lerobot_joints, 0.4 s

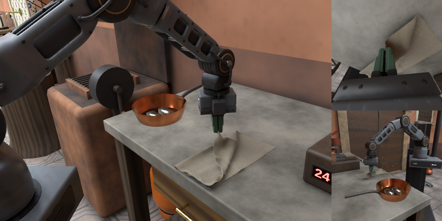R joints 45 54 76 0 50 -54, 450 -395 59, 0 0 -100, 14 -99 0, 2. Torso joints 513. Camera -303 -389 452, 90 16 -41, 14 -99 -8
{"j1.pos": 45.4, "j2.pos": 53.6, "j3.pos": 75.9, "j4.pos": 0.2, "j5.pos": 50.5, "j6.pos": -53.7, "grip.pos": 2, "t1.pos": 512.9}

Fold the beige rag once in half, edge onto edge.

{"j1.pos": 49.4, "j2.pos": 57.2, "j3.pos": 66.2, "j4.pos": 2.5, "j5.pos": 57.9, "j6.pos": -42.6, "grip.pos": 0, "t1.pos": 512.9}
